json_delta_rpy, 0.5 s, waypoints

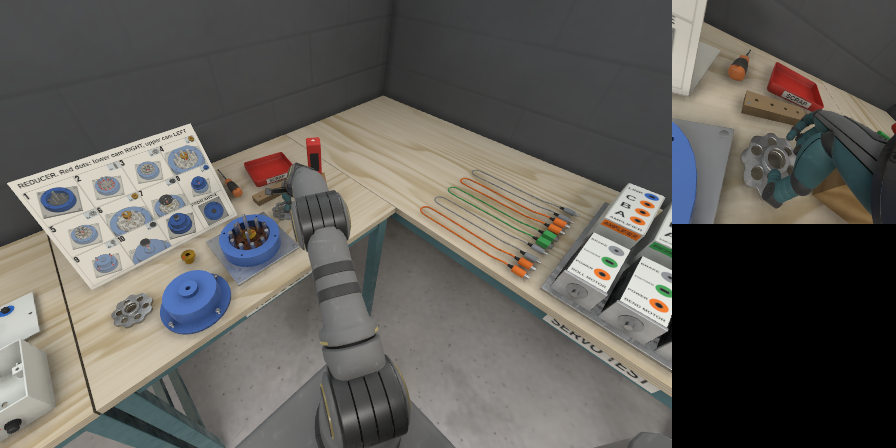R 648 -248 32, 13 21 -97, 86 -51 1, 30, tips 11 9 91, 13 68 92, 5 37 56. Base. Camera 1 104 670, 52 -47 -71, -67 -75 0

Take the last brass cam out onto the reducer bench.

{"arm": {"position": {"x": -42.6, "y": 117.8, "z": 123.6}, "rotation": {"roll": 0.0, "pitch": -0.1, "yaw": 21.2}, "grip": 0.37, "thumb": {"thumb_x": 0.8, "thumb_y": 0.9, "thumb_z": -0.1}, "index": {"index_x": -0.4, "index_y": 0.3, "index_z": 0.0}, "middle": {"middle_x": 0.0, "middle_y": -1.0, "middle_z": 6.0}}, "base": {"forward": -0.2, "left": 0.2, "turn_left": 0.0}}
